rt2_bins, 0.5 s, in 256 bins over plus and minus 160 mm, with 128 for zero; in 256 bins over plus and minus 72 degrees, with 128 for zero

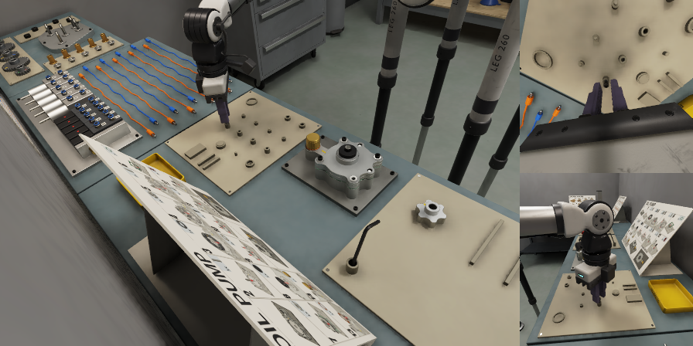R 695 -155 41, 0 0 -100, 49 87 0, 17. Base. Camera 923 521 527, -28 -65 -71, -85 51 -13

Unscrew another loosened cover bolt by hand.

0 103 169 153 128 128 106 215 128 128 128
